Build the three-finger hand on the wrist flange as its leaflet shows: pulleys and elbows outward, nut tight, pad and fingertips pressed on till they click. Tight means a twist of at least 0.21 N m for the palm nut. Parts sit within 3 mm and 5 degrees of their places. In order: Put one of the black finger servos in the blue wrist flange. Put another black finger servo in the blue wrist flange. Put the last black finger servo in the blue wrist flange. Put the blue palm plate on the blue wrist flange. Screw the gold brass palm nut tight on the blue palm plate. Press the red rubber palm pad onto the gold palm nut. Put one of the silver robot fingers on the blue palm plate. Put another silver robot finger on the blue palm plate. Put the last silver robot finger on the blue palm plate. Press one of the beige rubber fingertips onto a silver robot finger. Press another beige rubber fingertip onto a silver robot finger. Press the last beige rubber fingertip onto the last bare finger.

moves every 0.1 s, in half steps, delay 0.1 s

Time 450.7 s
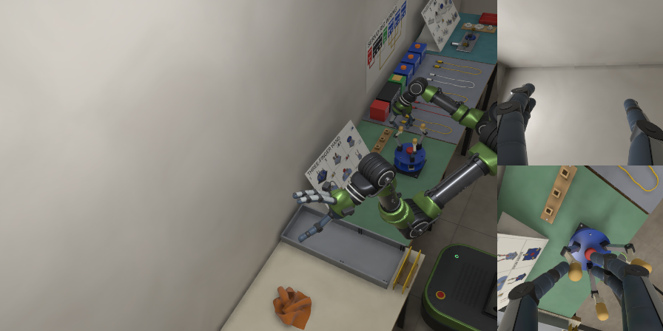C546 R607883644506600499600494503030t500476645i512523647m488523647e686849592 L483731415408488462494598483126t500575645i512426647m488426646e566800452

R498496504
R498496504
hold
hold
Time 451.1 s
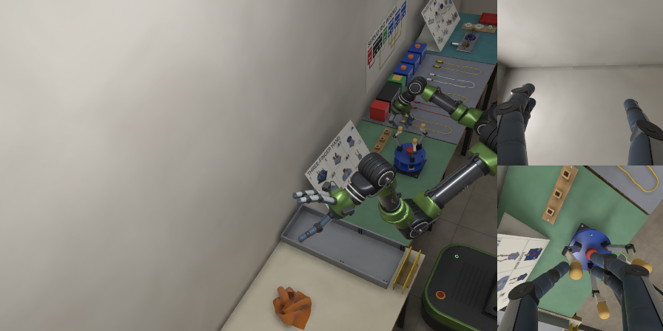C546 R606882644506600499600494503030t500476645i512523647m488523647e685849593 L483731415408488462494598483126t500575645i512426647m488426646e566800452

R501498501
hold
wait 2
R503462500500498500500
R510424499500496500500
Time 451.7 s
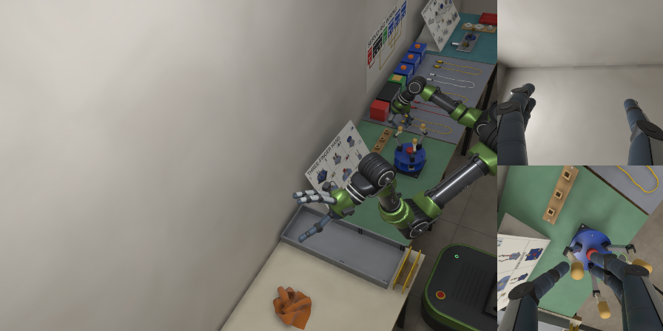C546 R606882645506600499600494503030t500476645i512523647m488523647e685848593 L483731415408488462494598483126t500575645i512426647m488426646e566800452

R531392499500488503500
R561396499500482503500
R595444500500474506500
R619504500500468506500
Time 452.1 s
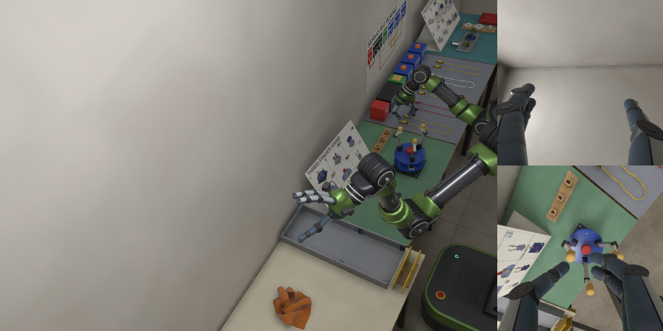C546 R611866645504600500599496510030t500476645i512523647m488523647e684848595 L483731415408488462494598483126t500575645i512426647m488426646e566800452

R615560498500468506500
R595584497500470506500
R560582497
R530566497
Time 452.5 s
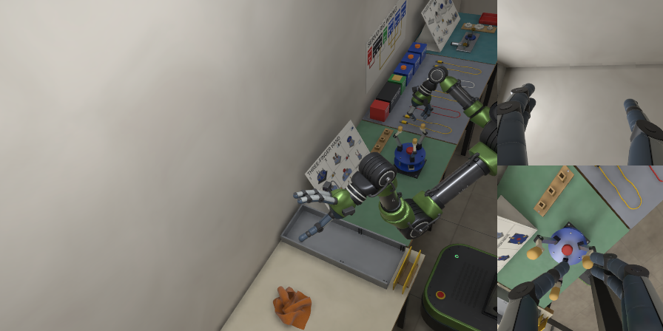C546 R628874644501600500596499527030t500476645i512523647m488523647e695851588 L484731415408487462493598483126t500575645i512426647m488426646e566800452

R510544499500496500500
R503528500
hold
R504508502
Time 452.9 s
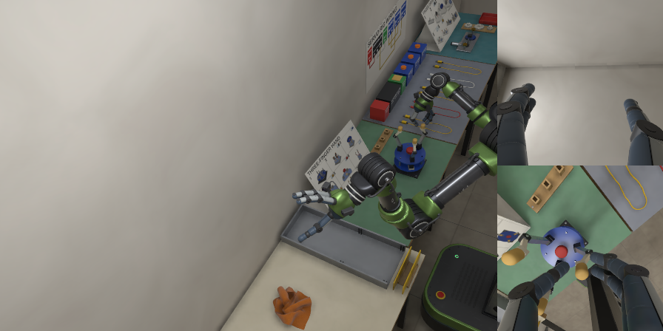C546 R630882644500600500595499530030t500476645i512523647m488523647e698851585 L483731415408488462494598483126t500575645i512426647m488426646e566800452

hold
hold
R503500500
hold
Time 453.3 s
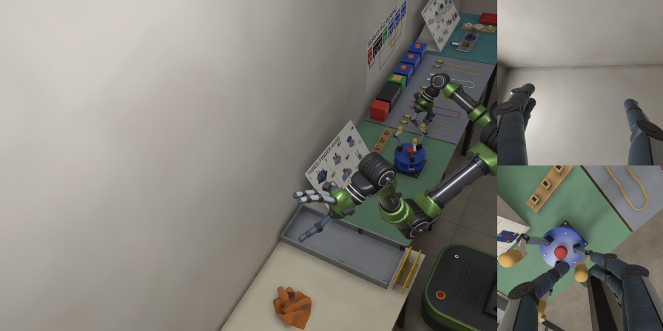C546 R630883644500600500595499530030t500476645i512523647m488523647e699851585 L483731415408487462494598483126t500575645i512426647m488426646e566800452

hold
R497500497
R492500494
R488500492
R488502492
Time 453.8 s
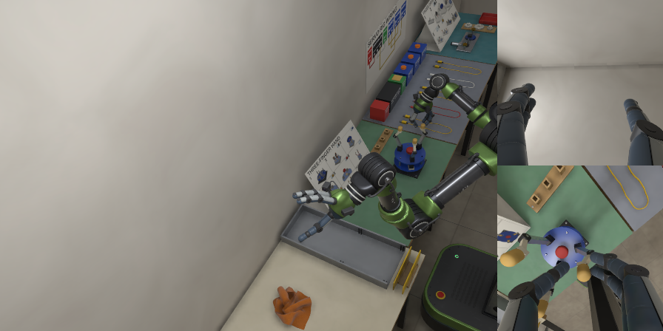C546 R629883643501600500595499530030t500476645i512523647m488523647e699851585 L483731415408488462494598483126t500575645i512426647m488426646e566800452

R489504494
R493504495
hold
hold
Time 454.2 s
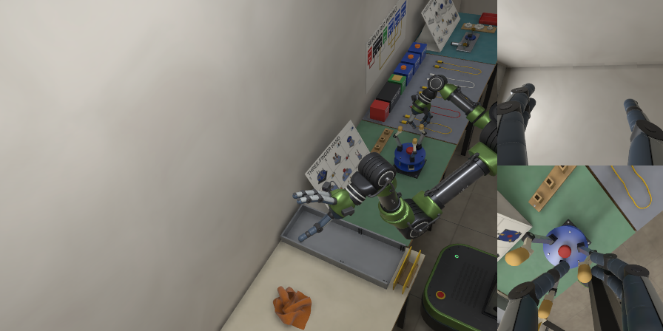C546 R627883642501600500595499530030t500476645i512523647m488523647e698851585 L483731415408488462494598483126t500575645i512426647m488426646e566800452

R504496502
R507494502
R508492503
R510492505
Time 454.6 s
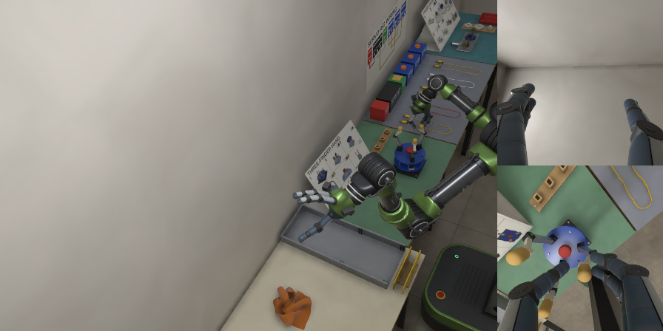C546 R627883643500600500595499530030t500476645i512523647m488523647e698851585 L483731415408487462494598483126t500575645i512426647m488426646e566800452

R510494505
R510494505
R508496503
R508498503
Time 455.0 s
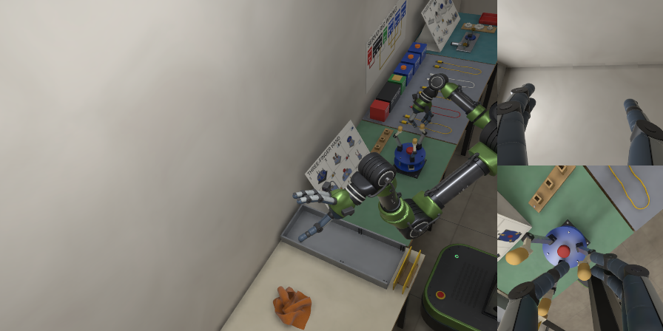C546 R628882643500600500595500530030t500476645i512523647m488523647e698851585 L483731415408488462494598483126t500575645i512426647m488426646e566800452

R507498502
hold
hold
hold
R503466500500496500500
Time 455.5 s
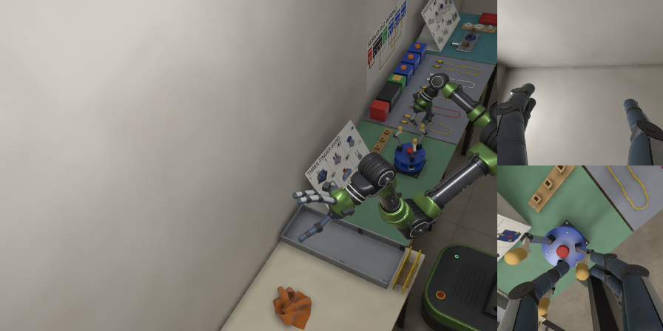C546 R629882643500600500595499530030t500476645i512523647m488523647e698851585 L483731415408488462494598483126t500575645i512426647m488426646e566800452

R500432492500490500500
R490412463500474500500
R481416428500458500500
R470432395500450500500
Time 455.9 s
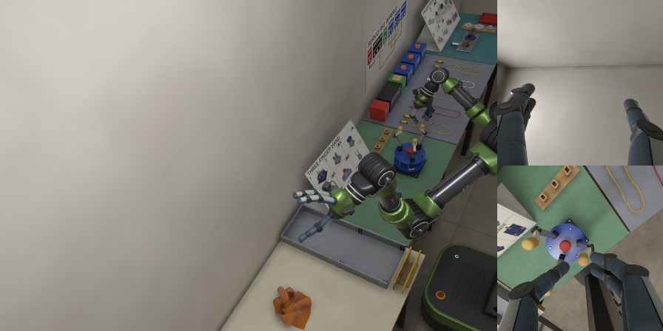C546 R628872640500600501593499538030t500476645i512523647m488523647e696851587 L483731415408487462494598483126t500575645i512426647m488426646e566800452

R463454382500448500500
R466498385497448500500
R472542401497450500500
R483576434497460500500
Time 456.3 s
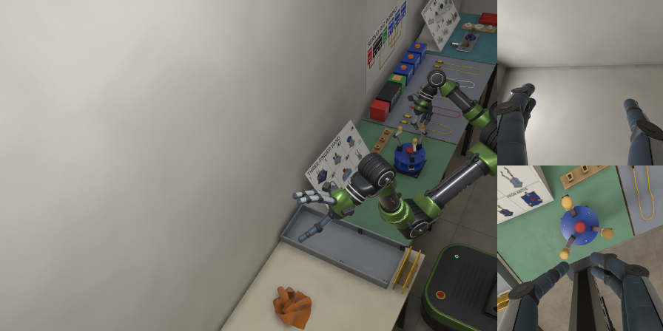C546 R622866622500600501578499563030t500476645i512523647m488523647e695851586 L483731415408488462494598483126t500575645i512426647m488426646e566800452

R493588466499474501500
R501574489
R504556496499494501500
R503534500
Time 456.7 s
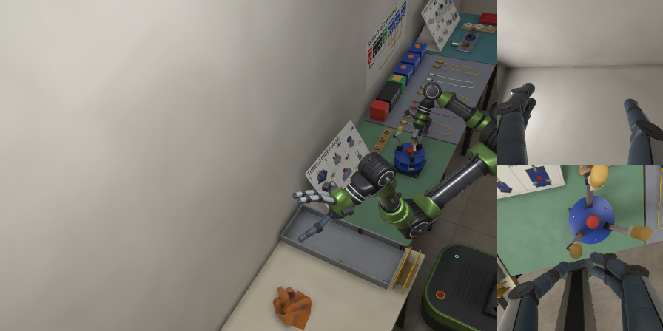C546 R620879616500600501568499574030t500476645i512523647m488523647e698852582 L483731415408487462494598483126t500575645i512426647m488426646e566800452

R503520500
R504512502
R504506502
hold
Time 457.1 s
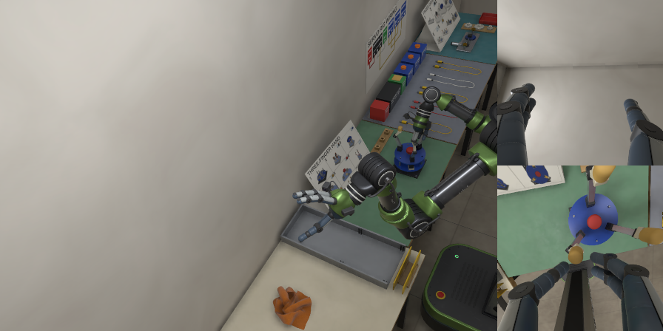C546 R620883616500600500567500574030t500476645i512523647m488523647e699852581 L483731415408488462494598483126t500575645i512426647m488426646e566800452

hold
hold
R502500509
R503500516
R505502520
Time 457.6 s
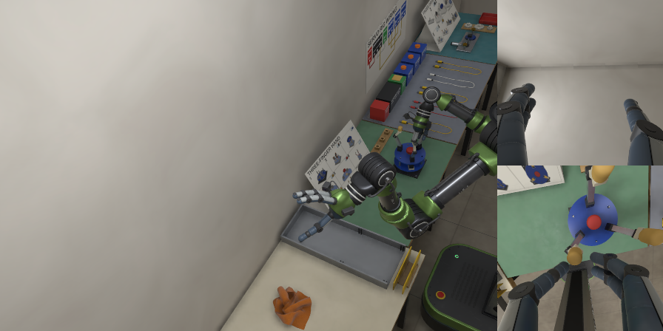C546 R620883616500600500567500574030t500476645i512523647m488523647e699852581 L483731415408487462494598483126t500575645i512426647m488426646e566800452

R505504520
R503504516
R502502511
hold
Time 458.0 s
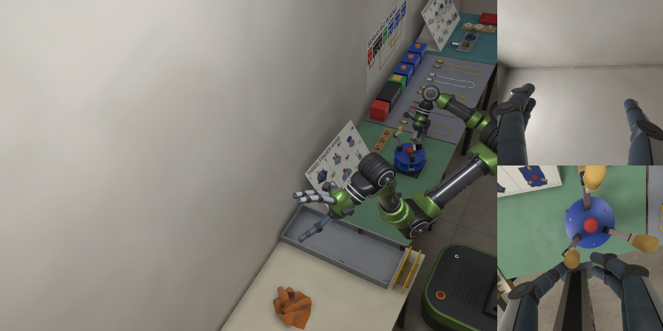C546 R620884619500600500567500574030t500476645i512523647m488523647e698852582 L483731415408488462494598483126t500575645i512426647m488426646e566800452

R503500503
R503498500
R503496497
R503494494
R503492492
R503492492
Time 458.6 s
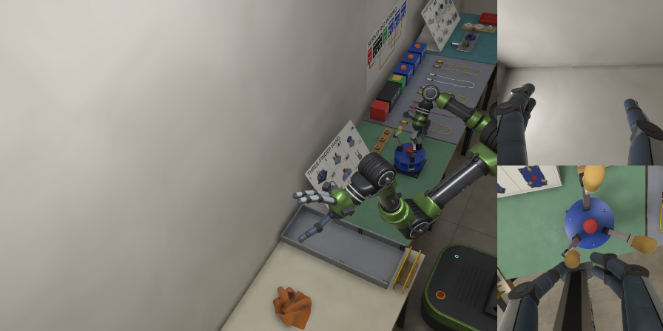C546 R620883619500600500567500574030t500476645i512523647m488523647e698852582 L483731415408488462494598483126t500575645i512426647m488426646e566800452

R502494493
R503496494
R503498494
hold
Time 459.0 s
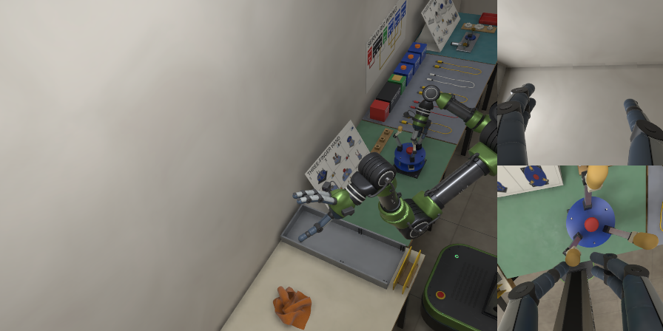C546 R620882618500600500567500574030t500476645i512523647m488523647e699852582 L483731415408488462494598483126t500575645i512426647m488426646e566800452

R503498497
hold
hold
R503470500501500501500t500492500i500508500m500508500
R509440498504500507500
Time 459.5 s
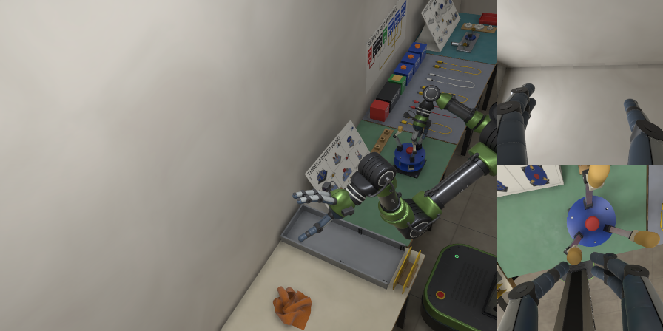C546 R620882617500600500567500574030t500476645i512523647m488523647e699852581 L483731415408488462494598483126t500575645i512426647m488426646e566800452

R535420488510500523500
R566420472518500541500
R594438458524500554500
R604458451527500559500
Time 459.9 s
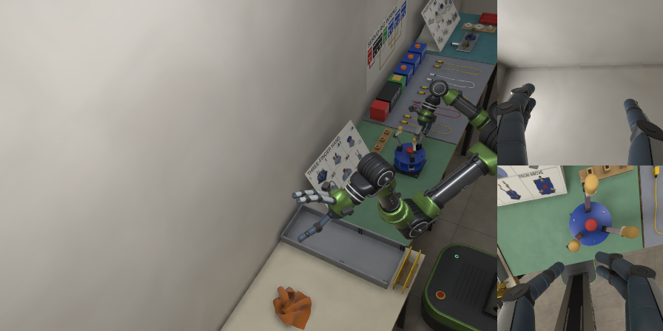C546 R624872616490599505567503574045t500468645i512530647m488531647e704852577 L483731415408488462494598483126t500575645i512426647m488426646e566800452

R587480459524502551500
R559496473519502539500
R530502489513502523500
hold
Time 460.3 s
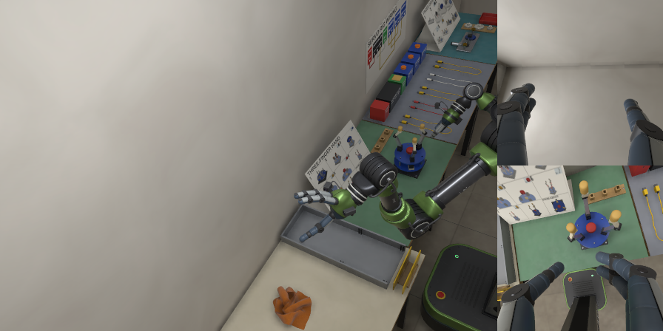C546 R637867609461590518565513575046t500468645i512531647m488531647e727846554 L484731414408487462493598483126t500575645i512426647m488426646e566800452

R504502502
hold
hold
hold
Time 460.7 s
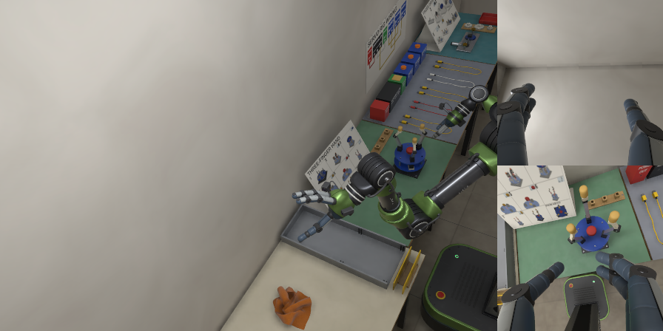C546 R638867609457588521564513575046t500468645i512531647m488531647e730844549 L483731415408488462494598483126t500575645i512426647m488426646e566800452

hold
hold
R503502500
hold
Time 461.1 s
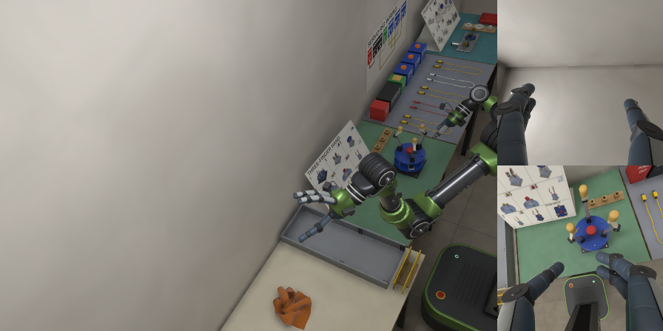C546 R639867609457588521564513575046t500468645i512531647m488531647e730844549 L483731415408487462494598483126t500575645i512426647m488426646e566800452

hold
hold
hold
hold
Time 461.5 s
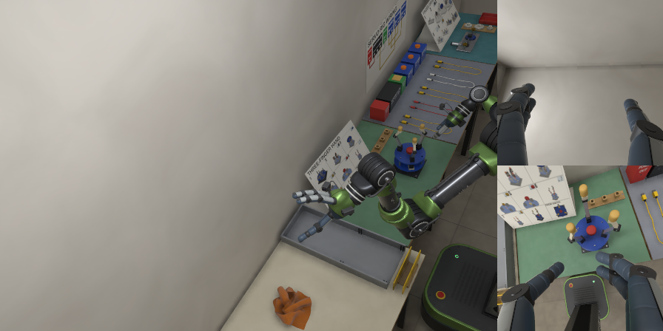C546 R638867609457588521564513575046t500468645i512531647m488531647e730844549 L483731415408488462494598483126t500575645i512426647m488426646e566800452

hold
hold
hold
hold
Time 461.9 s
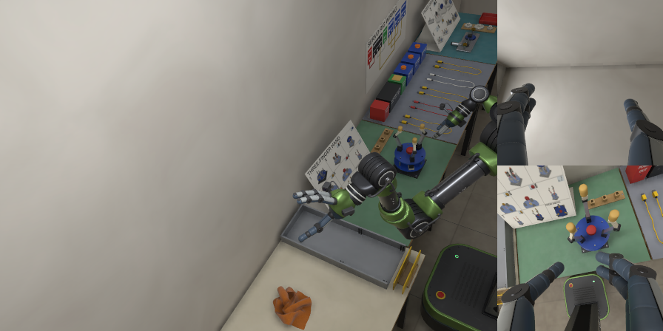C546 R639867609457588521564513575046t500468645i512531647m488531647e730844549 L483731415408487462494598483126t500575645i512426647m488426646e566800452

hold
hold
hold
hold
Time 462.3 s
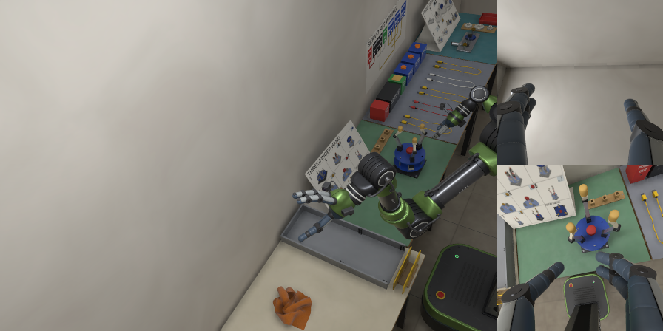C546 R639867609457588521564513575046t500468645i512531647m488531647e730844549 L483731415408488462494598483126t500575645i512426647m488426646e566800452

hold
hold
hold
hold
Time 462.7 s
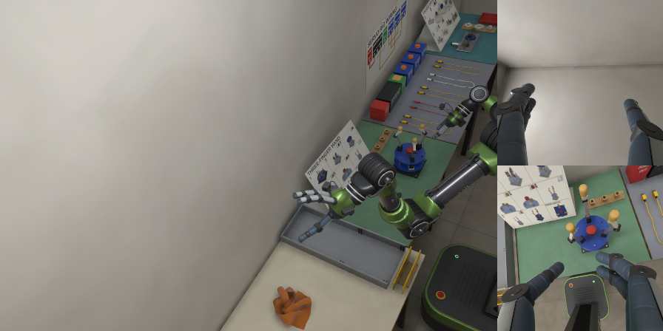C546 R639867609457588521564513575046t500468645i512531647m488531647e730844549 L483731415408488462494598483126t500575645i512426647m488426646e566800452

done
